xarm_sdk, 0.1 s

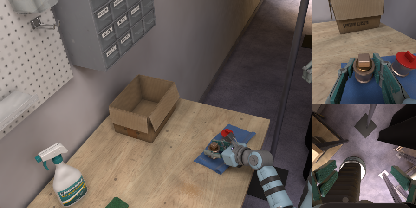R 553 -212 1054, 0 0 -100, 0 -100 0, 120. L 452 326 942, 82 33 -47, 38 -93 0, 42. Camera -279 694 1855, 75 -17 -64, -30 -95 -10
right.set_servo_cartesian([553.0, -212.0, 1054.1, -180.0, 0.1, 0.0])
right.set_gripper_position(850)
left.set_servo_cartesian([451.9, 326.3, 942.4, -179.7, -62.1, 21.8])
left.set_gripper_position(297)

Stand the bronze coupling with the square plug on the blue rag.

right.set_servo_cartesian([552.7, -211.9, 1054.3, -180.0, 0.1, -0.1])
left.set_servo_cartesian([452.1, 326.4, 940.2, -179.7, -62.2, 21.9])
left.set_gripper_position(226)
